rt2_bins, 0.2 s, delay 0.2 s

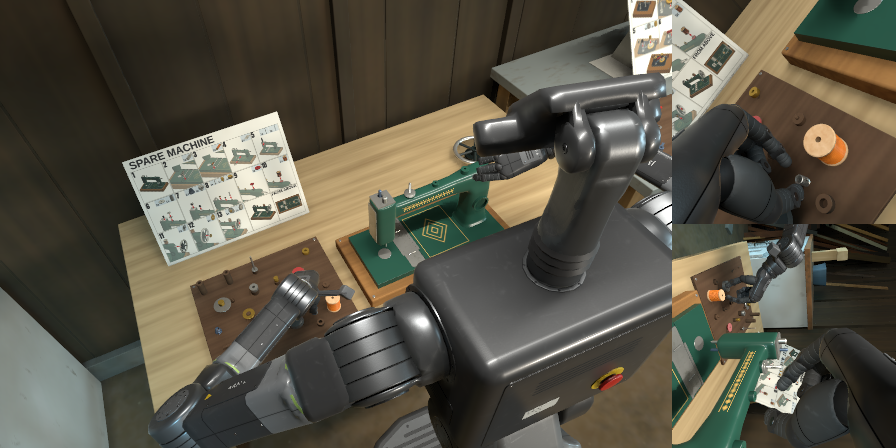R 399 -212 281, 66 32 -68, -27 95 18, 10, tips 15 29 124, 15 64 125, 6 43 75, -10 40 66, -22 39 59. L 393 213 43, 1 0 -100, -94 34 -1, 9, tips 15 -29 124, 15 -64 125, 6 -44 75, -10 -40 66, -21 -39 60. Base. Camera -245 318 1036, 64 -18 -75, -36 -93 -8

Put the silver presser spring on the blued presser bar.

0 128 128 128 128 128 128 228 128 128 128 128 128 128 128 128 128 128 128 128 128 128 128 128 128 128 128 128 128 230 128 128 128 128 128 128 128 128 128 128 128 128 128 128 128 128 128 128
